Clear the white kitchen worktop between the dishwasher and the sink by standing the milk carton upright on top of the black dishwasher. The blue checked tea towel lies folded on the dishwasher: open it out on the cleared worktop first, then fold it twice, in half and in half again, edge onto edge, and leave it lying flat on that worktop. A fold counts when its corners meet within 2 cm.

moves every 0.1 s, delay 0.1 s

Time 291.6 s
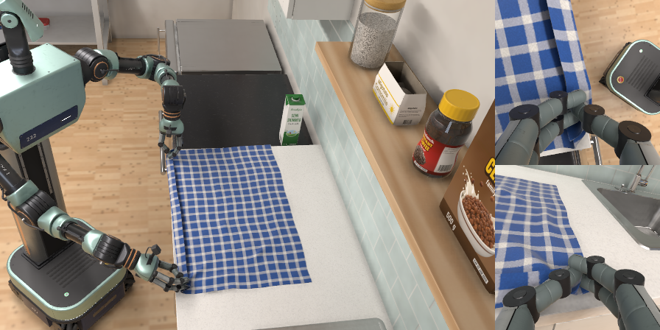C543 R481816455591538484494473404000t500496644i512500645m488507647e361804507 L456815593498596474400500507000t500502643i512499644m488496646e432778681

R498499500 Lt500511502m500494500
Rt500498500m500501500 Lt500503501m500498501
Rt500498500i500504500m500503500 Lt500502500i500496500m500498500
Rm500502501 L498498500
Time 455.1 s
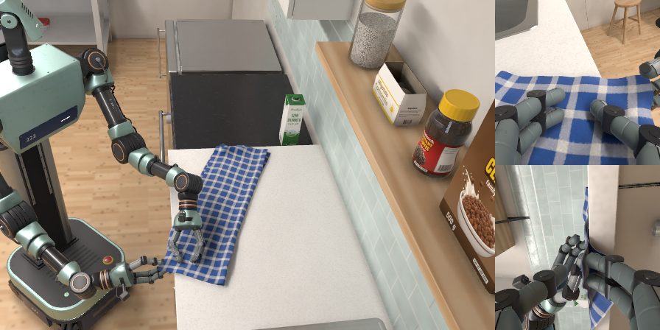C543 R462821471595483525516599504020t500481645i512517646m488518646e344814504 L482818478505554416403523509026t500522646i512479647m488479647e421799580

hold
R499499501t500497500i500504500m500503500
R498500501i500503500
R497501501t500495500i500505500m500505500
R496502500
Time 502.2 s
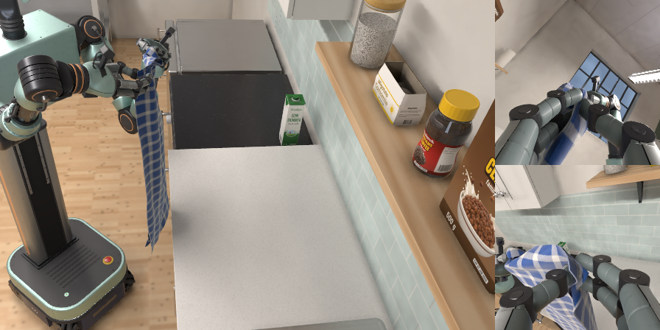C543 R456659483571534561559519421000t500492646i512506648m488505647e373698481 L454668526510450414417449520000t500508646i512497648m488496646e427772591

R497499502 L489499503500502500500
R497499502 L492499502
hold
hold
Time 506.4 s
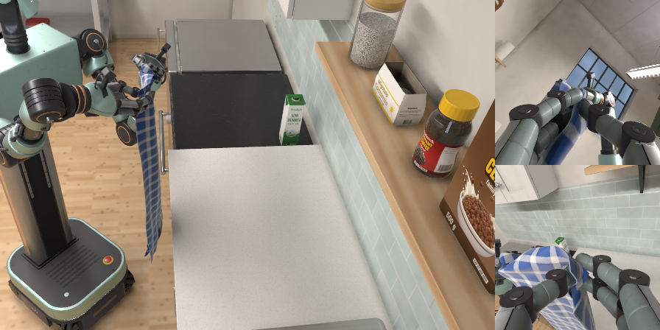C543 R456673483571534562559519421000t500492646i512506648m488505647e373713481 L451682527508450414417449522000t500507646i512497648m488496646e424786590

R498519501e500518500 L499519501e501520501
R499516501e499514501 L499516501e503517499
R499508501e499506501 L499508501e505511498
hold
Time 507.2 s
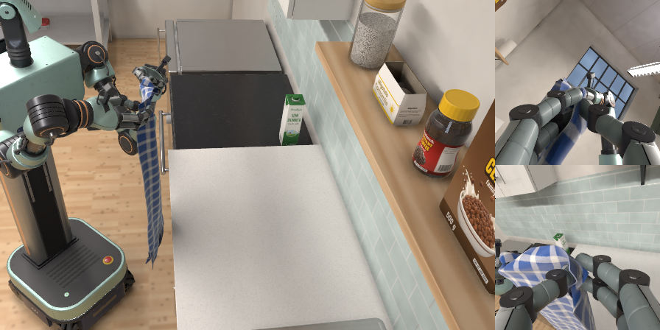C543 R455682483571534562559519421000t500492646i512506648m488505647e373722481 L451691527508450414417449522000t500507646i512497648m488496646e425795589

R499504500 L499504501
R499508501499499499500 L499509501
R499515501498497498500 L498515501
R499521501497496497500 L498521501500500499500
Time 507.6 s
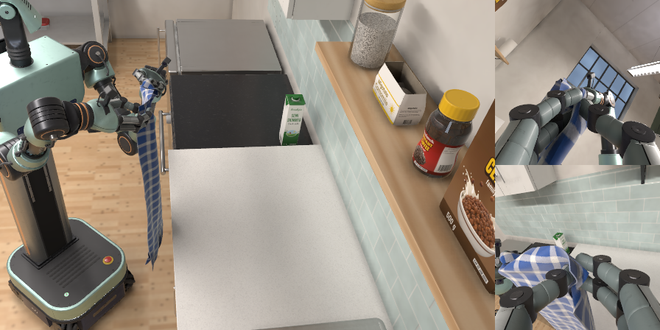C543 R455684483571534562559518422000t500492646i512506648m488505647e374724481 L451693527508450414417449522000t500507646i512497648m488496646e424797590

R499529500496495496500 L499529501
R500535500495493495500 L499535501
R500539500495493495500 L499539501501500500500
R500540500495494496500 L500540502502500500500
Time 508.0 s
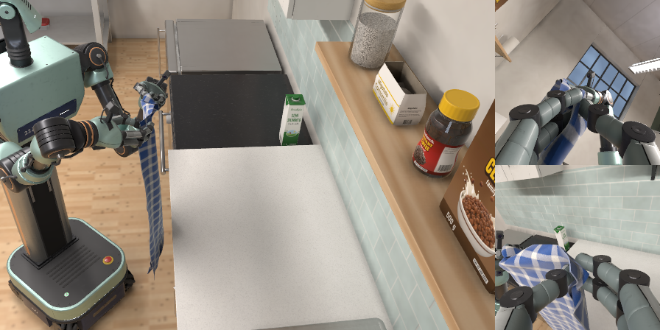C543 R456697483568534565566510426000t500492646i512506648m488505647e374735479 L451705527508450414417449522000t500507646i512497648m488496646e415805596

R501541501496495496500 L500541502503500500500
R501539501497496497500 L500539502503499500500
R501539501498497498500 L501538502504498500500
R502537501499498499500 L502537501506498500500
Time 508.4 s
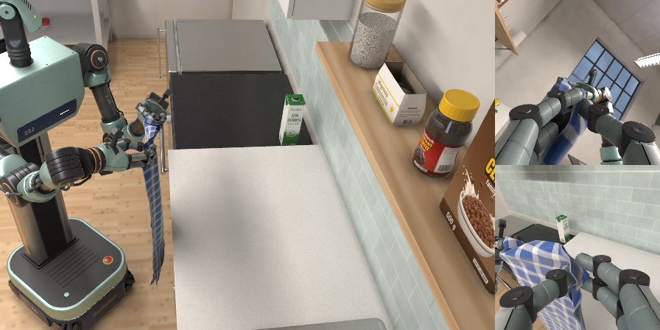C543 R457715483565534568572502431000t500492646i512506648m488505647e373749480 L451724527509453412417448519000t500507646i512497648m488496646e405813607

R504535501 L503535502507498501500
R506533502499500500500 L505533503506498501500
R509528503499502500500 L508528503505497501500
R512524504500503500500 L511523503505496501500
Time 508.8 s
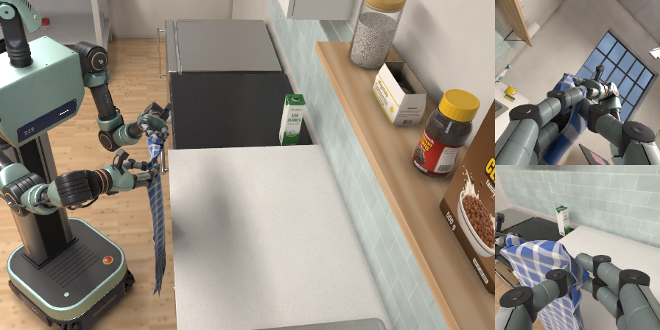C543 R459731483564534569573500432000t500492646i512506648m488505647e372760482 L453740527512461409417446512000t500507646i512497648m488496646e399816616

R516519504500503500500 L515518504503496500500
R519514504500504500500 L519514505502495500500
R522508505500505500500 L522509505501495500500
R523505505500505500500 L522505505500495500500
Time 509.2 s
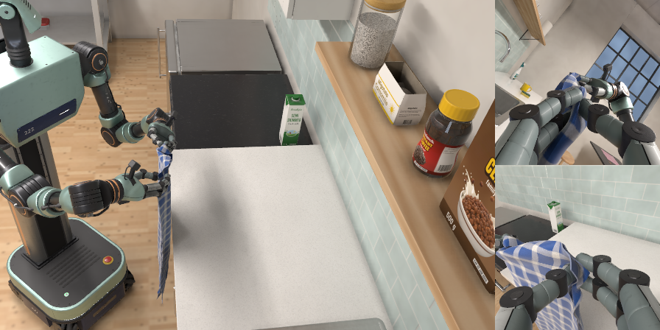C543 R466740484567534566570500429000t500492646i512506648m488505647e373764485 L460749529518466408416445504000t500507646i512497648m488496646e401816623

R523502505499505500500 L522503505500495500500
R523501505499506500500 L522502504500495500500
R522500505500505500500 L521500504500495500500
R521499505500505499500 L520499504500495500500
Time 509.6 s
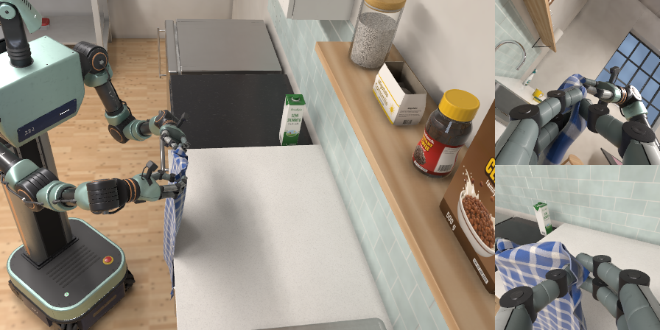C543 R477742486572535560564500423000t500492646i512506648m488505647e377761490 L471751530525466409416445497000t500507646i512497648m488496646e407815627

R519499504500505499500 L519499504500496500500
R518498504500504500500 L518498504500496500500
R515498504500503500500 L514498503500496500500
R512498503500503500500 L511499503500497500500
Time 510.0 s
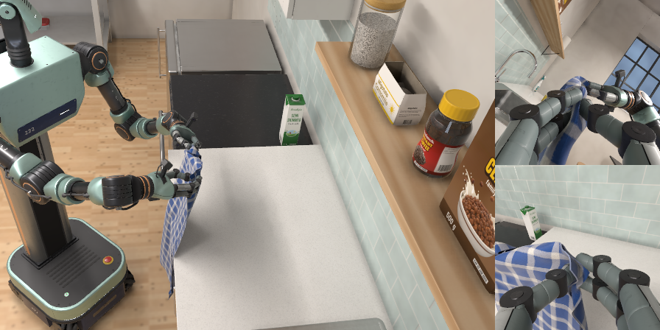C543 R487742488575534556560500420000t500492646i512506648m488505647e381756492 L481751532531466411417445492000t500507646i512497648m488496646e413813629

R507499502500503500500 L507498502500498500500
R504498501 L504498501
R501498500
hold
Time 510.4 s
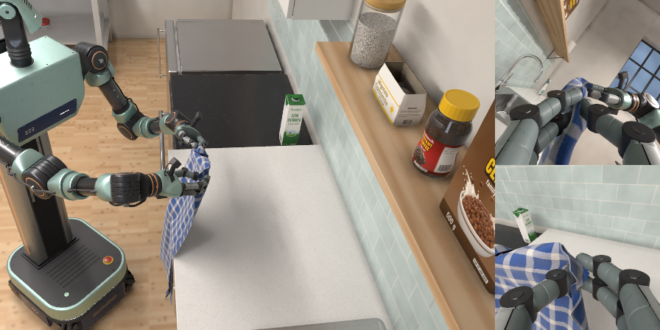C543 R492742489577535553557501418000t500492646i512506648m488505647e382753494 L485750532534466412417445489000t500507646i512497648m488496646e415812629

hold
hold
hold
hold
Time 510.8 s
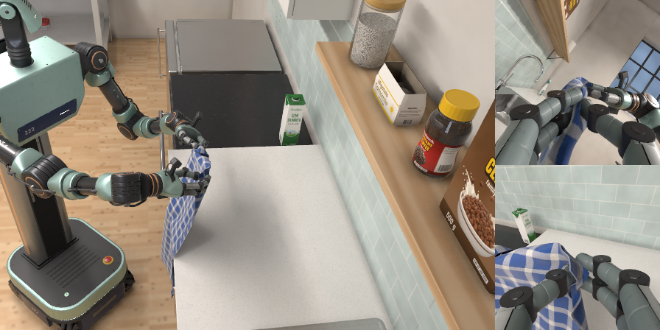C543 R492742489577534553557501418000t500492646i512506648m488505647e382752494 L485750532534466412417445489000t500507646i512497648m488496646e415812629

L498499500
hold
R498499499
hold
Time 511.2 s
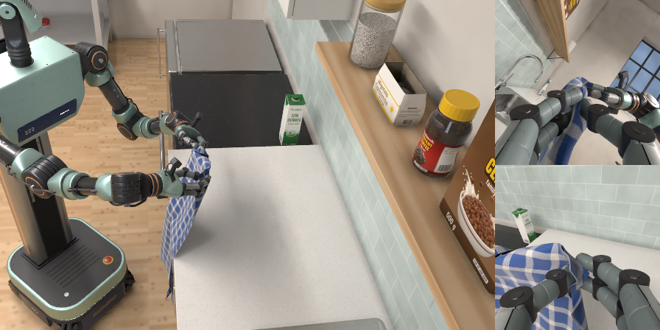C543 R492742489577535553557501418000t500492646i512506648m488505647e382752494 L485750532534466412417445489000t500507646i512497648m488496646e415812629

hold
hold
hold
hold
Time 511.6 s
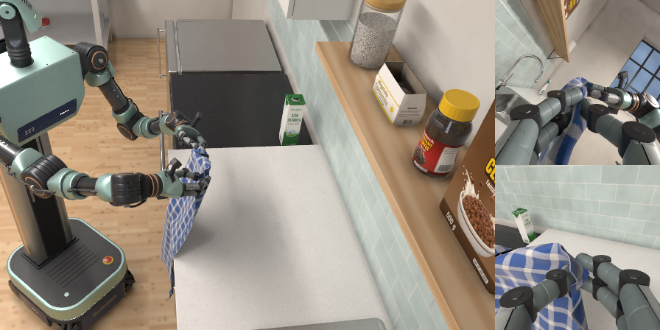C543 R492742488577535553557501418000t500492646i512506648m488505647e382752493 L485750532534466412417445489000t500507646i512497648m488496646e415812629

hold
hold
hold
hold
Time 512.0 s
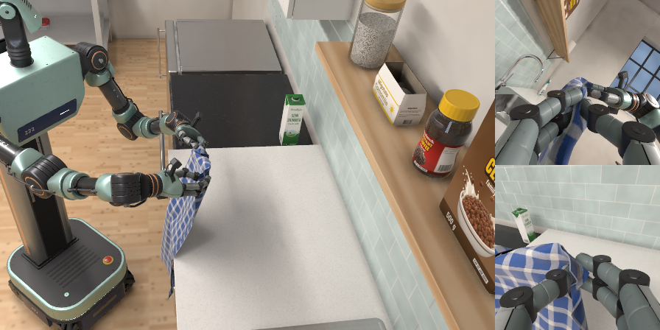C543 R492742488577535553557501418000t500492646i512506648m488505647e382752493 L485750532534466412417445489000t500507646i512497648m488496646e415812629

hold
hold
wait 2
R499495501500501499500 L499496501499499500500
R500492501500502499500 L500492501498499499500
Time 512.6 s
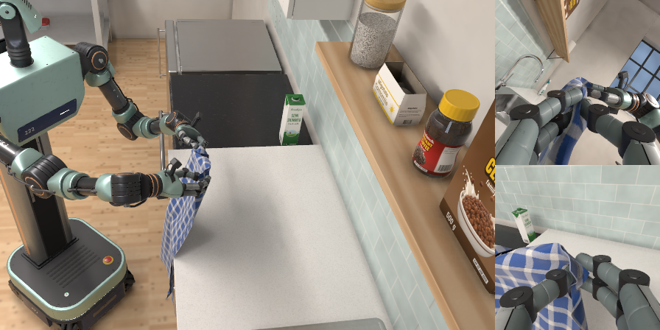C543 R492742488577534553557501418000t500492646i512506648m488505647e382752493 L485750532534466412417445489000t500507646i512497648m488496646e415812629

R501487501500502500500 L502486501497499499500
R503481502500503500500 L503482501496498498500
R504476502500504500500 L504477501495497497500
R504473502500504500500 L505474501494497497500
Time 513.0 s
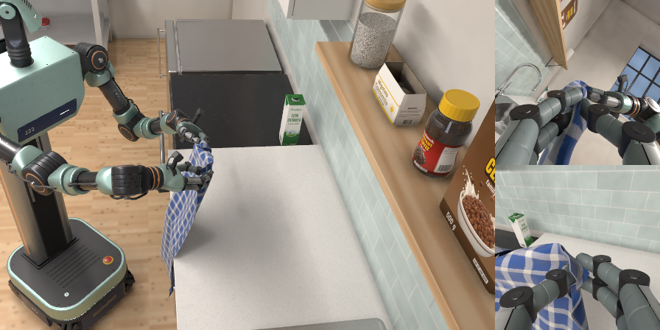C543 R494736489579534550553500415000t500492646i512506648m488505647e383750494 L487744532535461415416447490000t500507646i512497648m488496646e416811627

R504472502500504499500 L505473501495497498500
R505471502500504499500 L505472501495498498500
R504470502501504498500 L505471501495500498500
R503470502502504496500 L505471502497501499500
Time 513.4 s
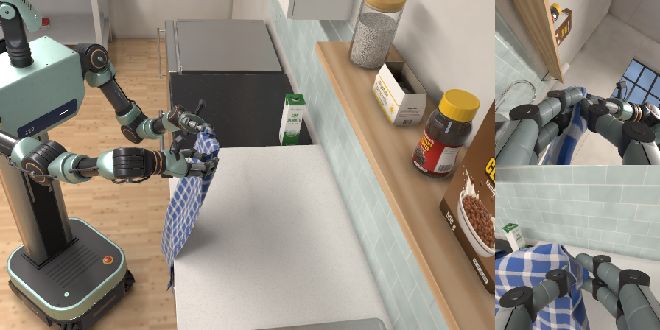C543 R497723489583533546548500412000t500492646i512506648m488505647e384741495 L490732533537453420415449491000t500507646i512497648m488496646e420809622

R502471501502503495500 L504470502498502499500
R501471501503502494500 L503469501499504499500
R501470501504503493500 L502469501500505500500
R500471501503503493500 L502470501500505500500
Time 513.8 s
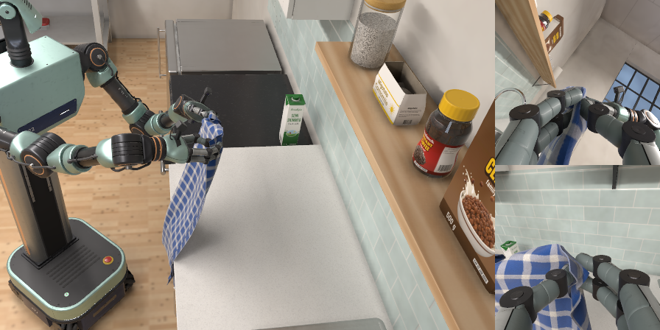C543 R499711490587525543545501411000t500492646i512506648m488505647e385734496 L492719533532450420414450497000t500507646i512497648m488496646e429804619

R500471501503503492500 L502470502500504500500
R499473501504503492500 L501472502
R499475501504503492500 L500474501500501500500
R499476501503504492500 L500475500
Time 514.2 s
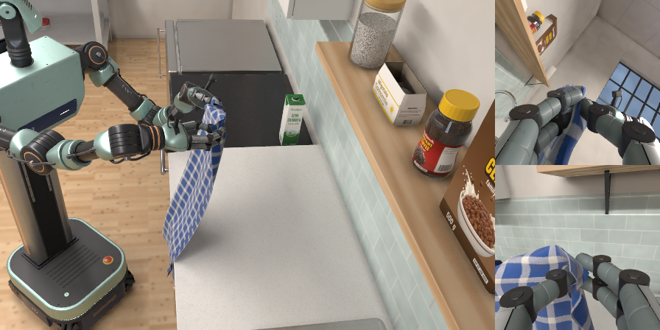C543 R500699490591513540541500409000t500492646i512506648m488505647e385732496 L494707533529450418414449500000t500507646i512497648m488496646e437796618

R498479501503504492500 L499477500
R498483501503503494500 L499481501
R498488501502502495500 L499487501
R498491501501502497500 L498492501
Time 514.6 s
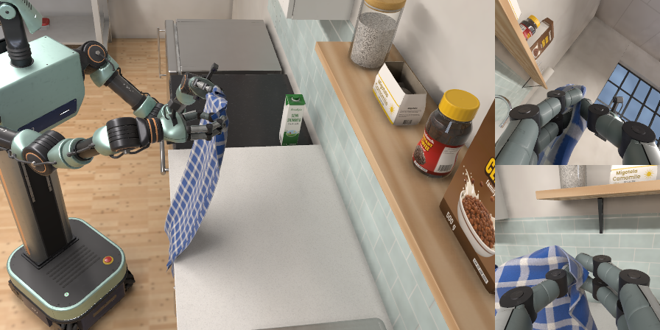C543 R500690490593502536536500407000t500492646i512506648m488505647e385733497 L494698533528450418414449501000t500507646i512497648m488496646e442791614

L498495501
hold
R497499500500500499500
hold
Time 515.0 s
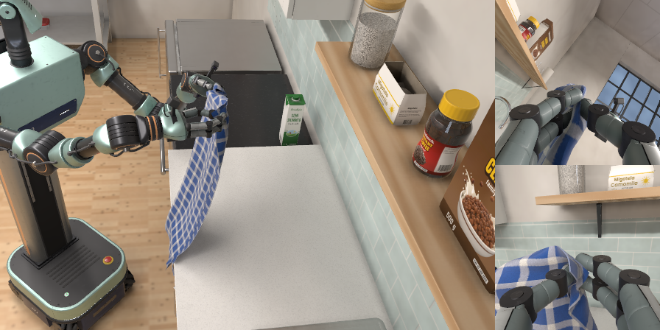C543 R500689490594500535535500406000t500492646i512506648m488505647e385734498 L495697534528450418414449501000t500507646i512497648m488496646e443790614

hold
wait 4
R498499500
R500498500500501500500 L499498501
R501497501500502500500 L501497501500498500500
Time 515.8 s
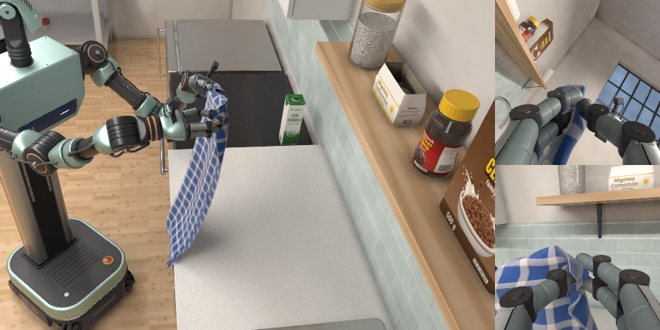C543 R500689490594500535535500406000t500492646i512506648m488505647e385734497 L495697533529450418414449501000t500507646i512497648m488496646e443790614

R504497502500504500500 L504497502500496500500
R507497503500505500500 L506496502500495500500
R509497503500506500500 L509496502500494500500
R510497503500506500500 L510497503500494500500
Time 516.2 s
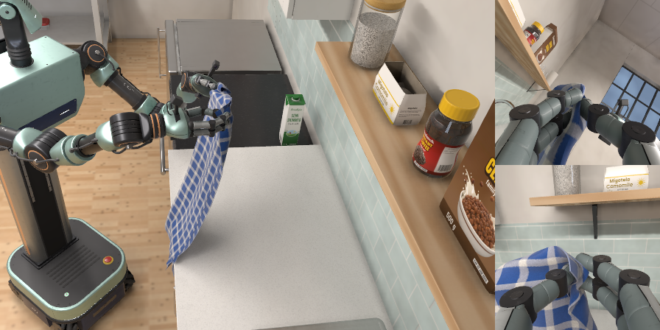C543 R503688491595500531531500405000t500492646i512506648m488505647e386732499 L497696534533450420414449496000t500507646i512497648m488496646e443789613

R510497503500507499500 L510497503500496500500
R509498503500507499500 L510498503500498500500
R507499503500506500500 L508499502
R506499503500506500500 L507499502
